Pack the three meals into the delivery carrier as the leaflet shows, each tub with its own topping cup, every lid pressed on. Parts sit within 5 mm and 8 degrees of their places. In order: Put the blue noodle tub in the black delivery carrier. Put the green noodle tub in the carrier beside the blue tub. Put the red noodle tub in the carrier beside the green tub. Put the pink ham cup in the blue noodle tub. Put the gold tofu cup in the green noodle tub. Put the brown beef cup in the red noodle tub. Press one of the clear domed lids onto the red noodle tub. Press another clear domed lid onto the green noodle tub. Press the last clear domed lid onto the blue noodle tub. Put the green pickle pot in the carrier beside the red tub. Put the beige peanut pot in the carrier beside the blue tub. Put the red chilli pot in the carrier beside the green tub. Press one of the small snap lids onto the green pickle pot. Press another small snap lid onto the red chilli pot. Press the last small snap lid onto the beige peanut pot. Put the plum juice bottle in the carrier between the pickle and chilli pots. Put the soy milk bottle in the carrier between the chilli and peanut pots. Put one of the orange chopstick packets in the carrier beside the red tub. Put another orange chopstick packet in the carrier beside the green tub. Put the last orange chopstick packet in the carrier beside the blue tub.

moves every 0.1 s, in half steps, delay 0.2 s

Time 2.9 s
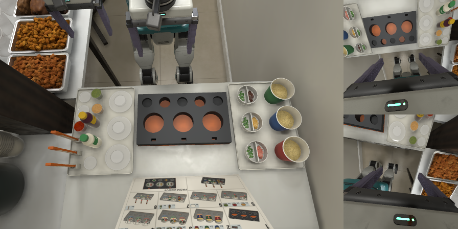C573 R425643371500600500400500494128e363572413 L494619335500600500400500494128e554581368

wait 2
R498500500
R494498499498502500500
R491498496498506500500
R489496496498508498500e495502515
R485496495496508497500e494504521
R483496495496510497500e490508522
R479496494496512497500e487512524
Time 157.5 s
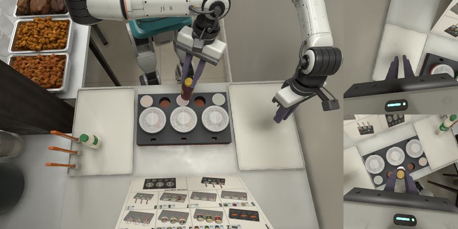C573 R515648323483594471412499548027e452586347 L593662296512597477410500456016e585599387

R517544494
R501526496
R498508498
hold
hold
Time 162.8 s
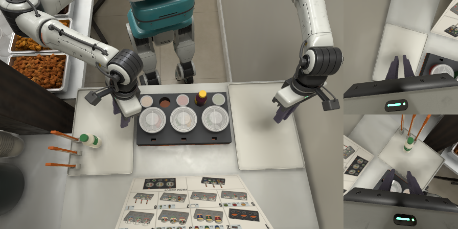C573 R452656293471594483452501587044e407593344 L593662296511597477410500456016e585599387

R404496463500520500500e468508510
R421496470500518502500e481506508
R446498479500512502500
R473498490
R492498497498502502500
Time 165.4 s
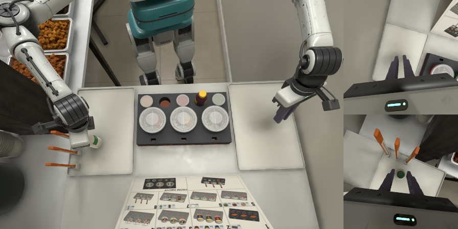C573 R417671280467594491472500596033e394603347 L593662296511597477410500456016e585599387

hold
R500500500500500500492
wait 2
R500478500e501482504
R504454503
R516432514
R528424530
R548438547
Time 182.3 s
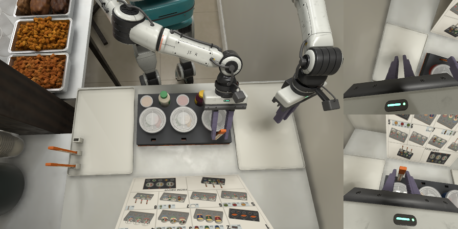C573 R540669281502577436400500498032e469606348 L593662296511597477410500456016e585599387

hold
R499490522e494478501
R496482544
R477472555502500500500
R455470555506500501500
R426474527510500501500
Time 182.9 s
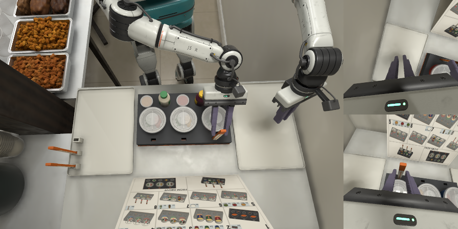C573 R540667285502576435400500497032e467603348 L593662296511597477410500456016e585599387

R405482498512500502500e408468476
R397486483512502500500e402474479
R395486482512502502504e401482485
R395486484512500502500e402488491
R397486483512500502500e404492497
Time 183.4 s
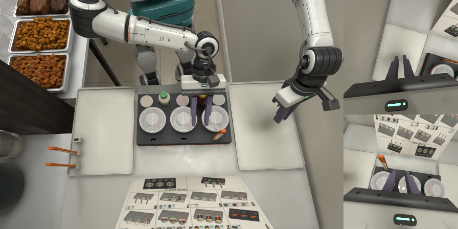C573 R520661291502581441400500497032e446593342 L593662296511597477410500456016e585599387

R397486483512502502500e407496502
R397486483512502502500e412500507
R397486483512500502500e414500513
R395486482512500502500e417502517
R395486484512500502500e423506520
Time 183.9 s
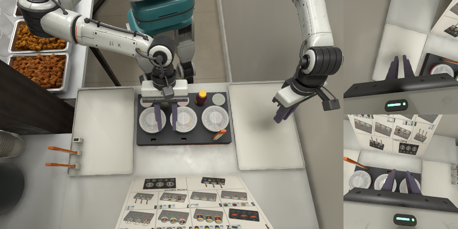C573 R492657286501587450400500498036e419591342 L593662296511597477410500456016e585599387

R397486485512502502500e431510521
R399486483512502502500e436508524
R397486483510500501500e442508525
R397486483510500501500e446510525
R397486483512500502500e454510524
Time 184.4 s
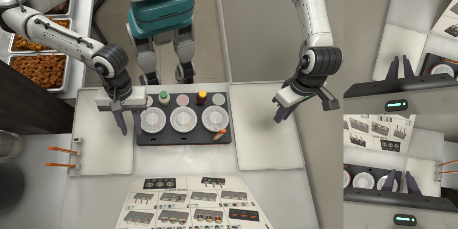C573 R463653282501592460400500497036e398593348 L593662296511597477410500456016e585599387

R397486483512500502500e463506521
R397484483510502501500
R397484485510502501500
R397486485510500501500
R397486483510500501500
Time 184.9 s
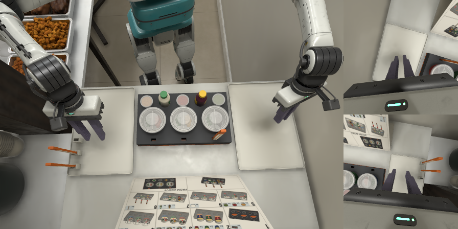C573 R438650277501595468400500497036e386595354 L593662296511597477410500456016e585599387

R399488483512500502500
R407504486512502502500e502500498
R421522488510502501500e502504498
R451536492506500503500
R480542497
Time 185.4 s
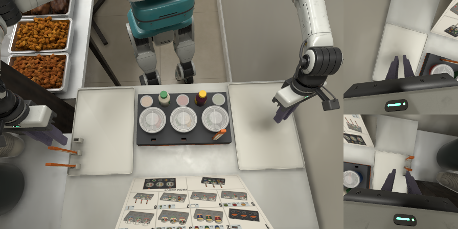C573 R407647273501598480400501497036e383597356 L593662296511597477410500456016e585599387

R496528499
hold
R502500500500500500500
hold
hold
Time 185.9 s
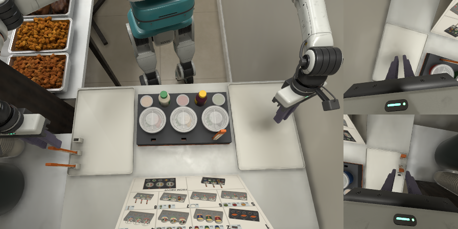C573 R401654272500598482400500497036e382600355 L593662296511597477410500456016e585599387

R501518496
R499536494
R497546492
R497548492
R499544492
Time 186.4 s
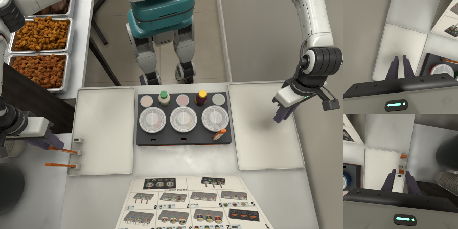C573 R401658271500598483400500497036e382602355 L593662296511597477410500456016e585599387

R499538494
R499532496
R501528496
R501516496
R500506498
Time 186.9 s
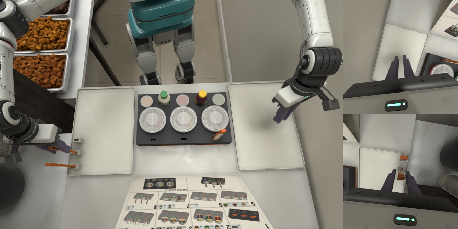C573 R400670269500598483400500497036e382606354 L593662296511597477410500456016e585599387

hold
R500500500500500500477
hold
hold
hold
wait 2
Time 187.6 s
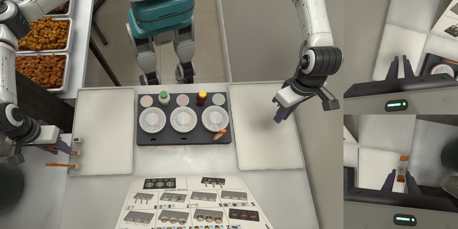C573 R400671269500598483400500497027e382607353 L593662296511597477410500456016e585599387

hold
R500500500500500500495
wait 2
R500474500e504484501
R500446500e506474503
R506418501e512468498
R514404502e521464493
R538406505e527462491
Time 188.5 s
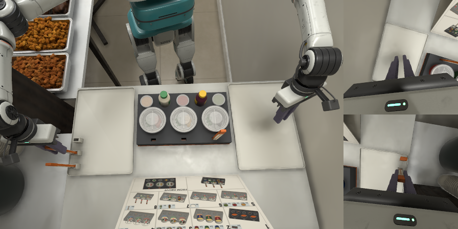C573 R400666269501598482400500497017e383604354 L593662296511597477410500456016e585599387

R563424508e532464490
R587456511
R601486513
R607508512
R609516512
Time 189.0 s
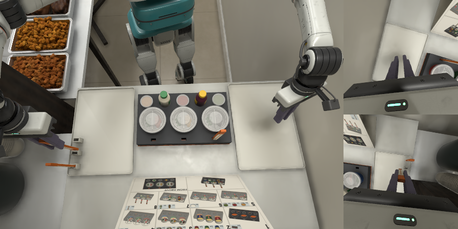C573 R414645270500598482400500497017e390595352 L593662296511597477410500456016e585599387

R609518512e541492481
R607518514e545490482
R607516514e551494480
R607518512e559498479
R607516512e565498480
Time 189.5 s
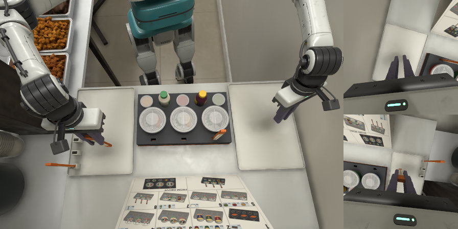C573 R443648274500598483400499498017e400593346 L593662296511597477410500456016e585599387

R607516514e569502481
R609516514e575502484
R607518512e578504488
R607518512e584508491
R607516512e589510496
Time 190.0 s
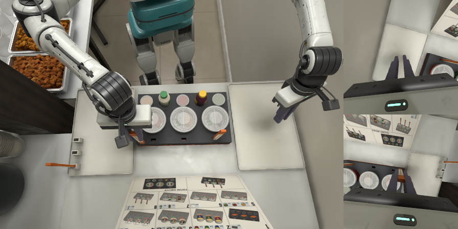C573 R473653278500599483400500497017e419593341 L593662296512597477410500456016e585599387

R607516512e595512502
R603516513
R581514511
R556508505
R528504502
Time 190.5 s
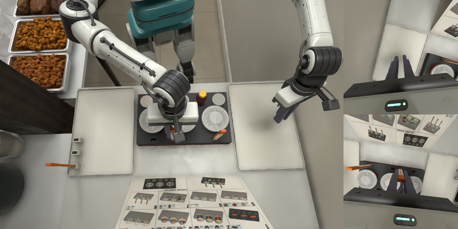C573 R502658281500599483400500497017e445596341 L593662296512597477410500456016e585599387

hold
R500500500
hold
hold
hold
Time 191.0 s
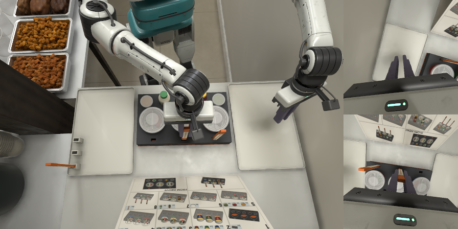C573 R510659282500598483400500497017e453598342 L593662296511597477410500456016e585599387

R500500500
R500502500
R500508500
R500512500
R500512500
R500512500
R500512500
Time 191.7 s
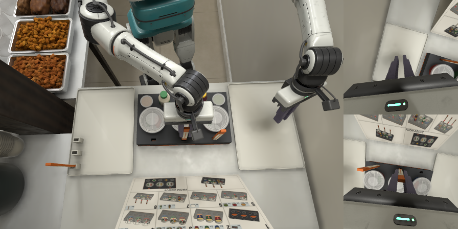C573 R510660282500598483400500497017e452599342 L593662296511597477410500456016e585599387

R500512500
R500512500
R500510502
R500510502
R500512500
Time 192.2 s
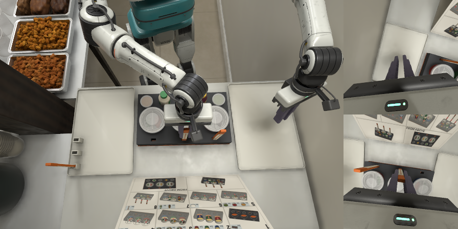C573 R510664282500598483400500497017e452600342 L593662296511597477410500456016e585599387

R500512500
R500512500
R500512500
R500512500
R500510500
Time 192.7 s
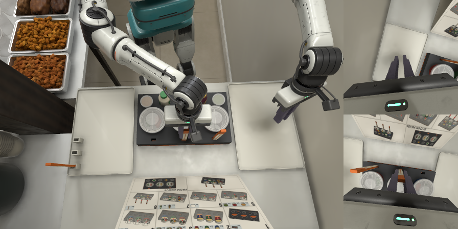C573 R510667282500598483400500497017e451602341 L593662296511597477410500456016e585599387

R500510500
R500512500500500500515
hold
hold
R500500500
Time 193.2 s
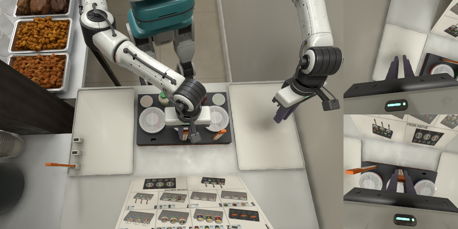C573 R510670282500598483400500497017e451603341 L593662296511597477410500456016e585599387

hold
hold
hold
R499492524e484480498
R494482548
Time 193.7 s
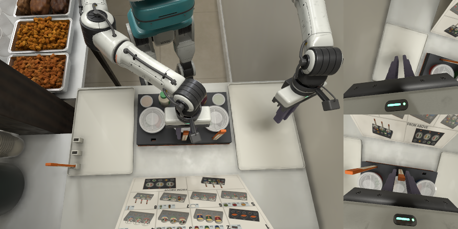C573 R510670282500598483400500497032e451604341 L593662296511597477410500456016e585599387

R474470559
R448468558498500500500
R419474536
R400480511498502500500e396476507
R389484498498502500500e397482513
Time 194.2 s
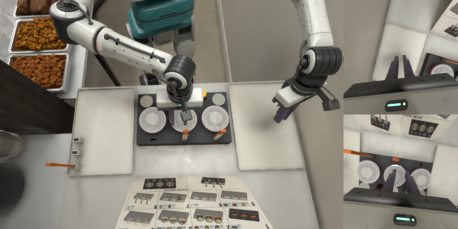C573 R502664295501598481400500497032e437596340 L593662296511597477410500456016e585599387

R390486496498500502504
R390486492498500502500
R390484490496500501500
R391484484496500501500e413502533
R392486478496500501500e425504533
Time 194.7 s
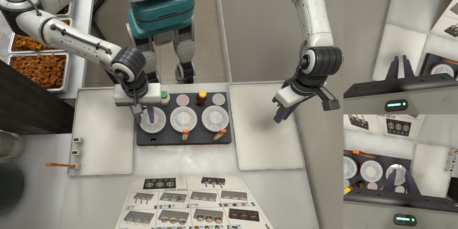C573 R473660294501597477400500498034e408592344 L593662296511597477410500456016e585599387

R395486470e433512532
R396486464498500502500e444516529
R399486457496500501500e454514526
R402486451494500501500e463512523
R404486445e471510520
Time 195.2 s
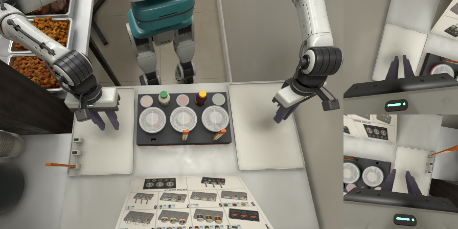C573 R443656286501596473400500497036e388595353 L593662296511597477410500456016e585599387

R407488443496502499500e480510514
R407488443494502499500e487508506
R407488443494500501500
R406488445494500501500
R414492448494500501500
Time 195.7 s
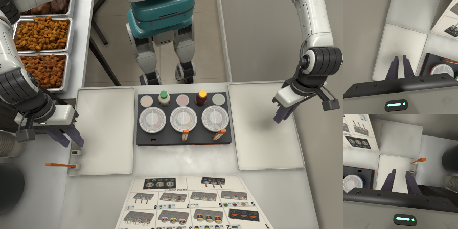C573 R417652271501595469400501497036e381598357 L593662296511597477410500456016e585599387

R440510462
R470526480
R489522492
hold
hold
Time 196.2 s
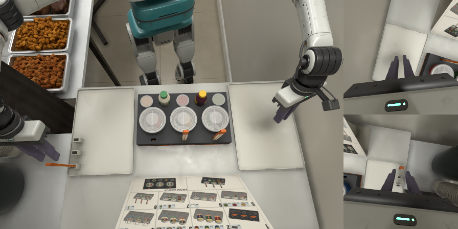C573 R401654261501594467400500497036e381601356 L593662296511597477410500456016e585599387

hold
hold
R501518494
R502534488
R502546484498500500500
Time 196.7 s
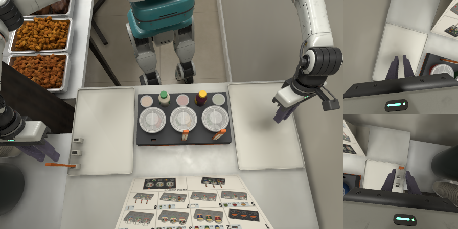C573 R401655261501594466400500497036e381601356 L593662296511597477410500456016e585599387

R500546484e505512493
R500542486e509506489
R500536486
R502532488
R501526490
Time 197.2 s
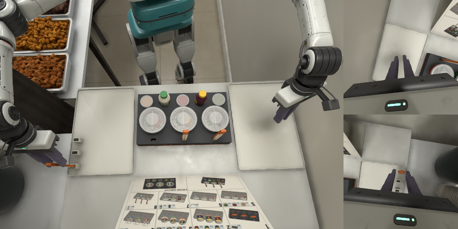C573 R401667257501594466400500497036e383605354 L593662296511597477410500456016e585599387

R501514494
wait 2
R500500500500500500477
hold
R500500500
hold
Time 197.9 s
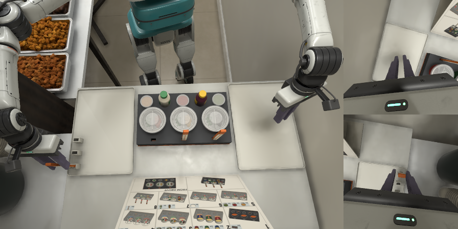C573 R401671255501594466400500497036e384607352 L593662296511597477410500456016e585599387

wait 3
R500500500500500500495
hold
hold
R500476500
R500450500
R504422503
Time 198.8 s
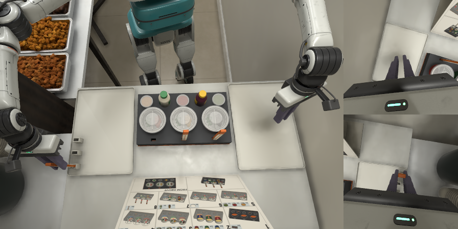C573 R401671255501594466400500497017e384607352 L593662296511597477410500456016e585599387

R512406504
R533408510
R556426519e516460500
R579458526
R595488531
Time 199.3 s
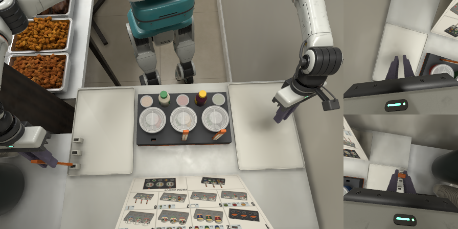C573 R406649257501594465400500497017e386600352 L593662296511597477410500456016e585599387

R601510531
R601520531e517492492
R599522533e522490489
R599522533e528492486
R599524533e535494482
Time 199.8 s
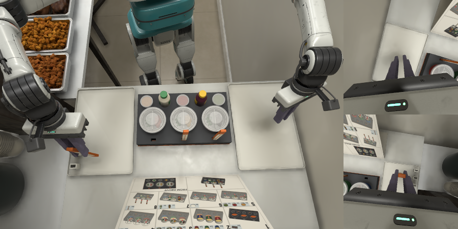C573 R432648265500594465400500498017e390595351 L593662296511597477410500456016e585599387

R601524531e541494481
R601522531
R599520533
R599520533
R593522530500500500500e559494483
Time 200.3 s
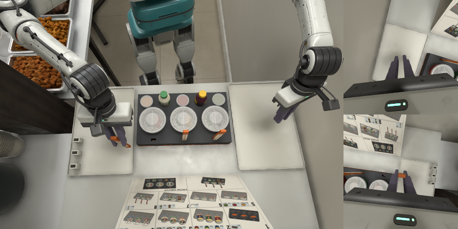C573 R459654274501594466400500498017e400593347 L593662296512597477410500456016e585599387

R576516524
R552510517
R525506507
hold
hold
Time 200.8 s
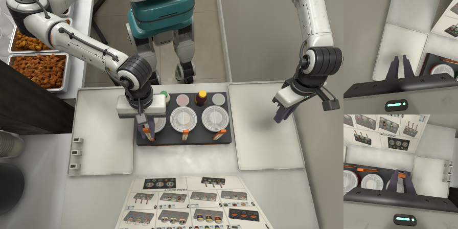C573 R479658281500594466400499498017e414592342 L593662296511597477410500456016e585599387

hold
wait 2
R500500502
R500504502
R500508500
R500512500
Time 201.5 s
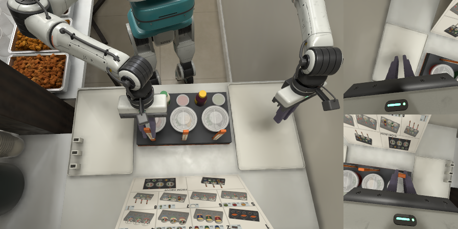C573 R479659281501594466400500497017e414592342 L593662296511597477410500456016e585599387

R500512500
R500512500
R500512500
R500512500
R500510500
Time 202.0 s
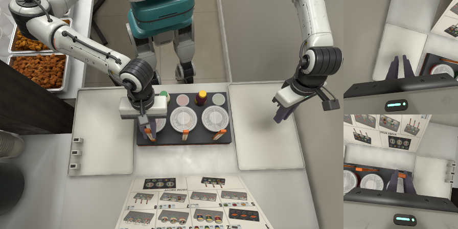C573 R479662281501594466400500498017e414594342 L593662296511597477410500456016e585599387

R500510500
R500512500
R500512500
R500510500
R500510500
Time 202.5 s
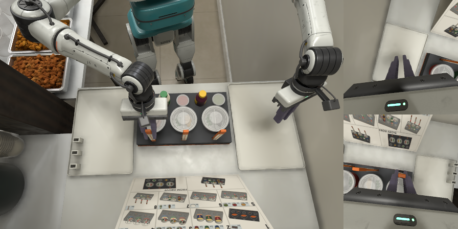C573 R480665281501594466400500497017e414595341 L593662296511597477410500456016e585599387

R500512500
R500512500
R500512500
R500512500
R500510500500500500515
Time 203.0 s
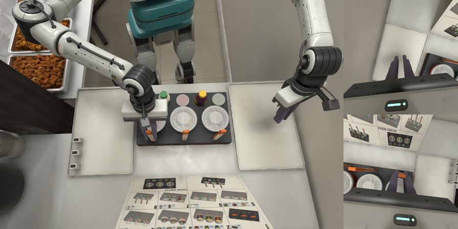C573 R480668281501594466400500498017e414596341 L593662296511597477410500456016e585599387

R500506500
hold
hold
R500500500
hold
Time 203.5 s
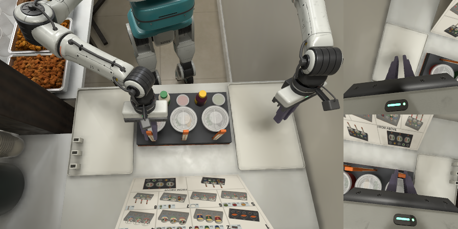C573 R480670281501594466400500498029e414597341 L593662296511597477410500456016e585599387

hold
hold
hold
R500494518e493486505
R497484540
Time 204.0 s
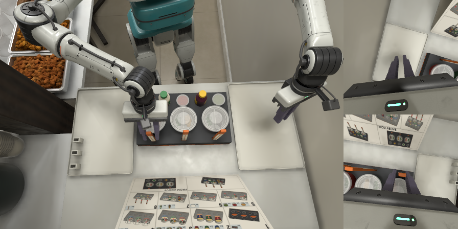C573 R480670281501594466400500498032e414597341 L593662296511597477410500456016e585599387

R492472561
R484466573
R465460570498500500500
R446456561496500499500e431476535
R436454556494500499500e428480541
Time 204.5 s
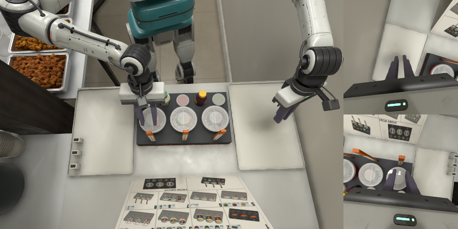C573 R478665293501594465400500497032e408593344 L593662296511597477410500456016e585599387

R434456554496500501528e430488543
R435458552496502501500
R439460549496502501500
R450466540
R466478528498500502500
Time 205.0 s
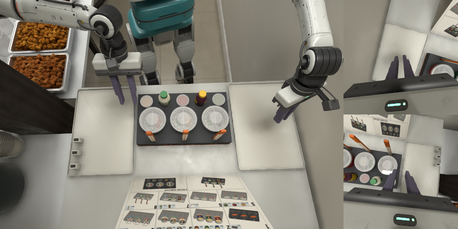C573 R461652308501591459400500498032e388589355 L593662296511597477410500456016e585599387

R484490512
R496496503
R500500500502500500500
hold
hold
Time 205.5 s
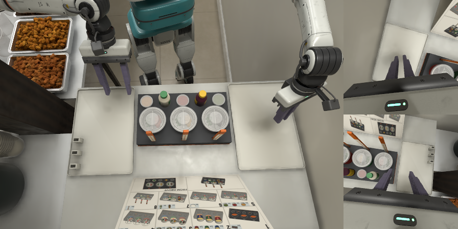C573 R454647315501590457400500498060e380590361 L593662296511597477410500456016e585599387

hold
hold
hold
hold
hold
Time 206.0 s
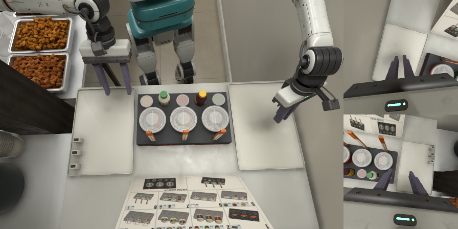C573 R454647315501591458400500498060e380590361 L593662296511597477410500456016e585599387

hold
hold
hold
hold
hold
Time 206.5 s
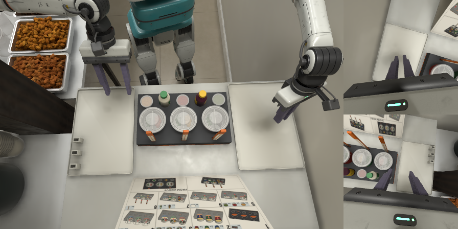C573 R454647315501591458400500498060e380590361 L593662296511597477410500456016e585599387

done
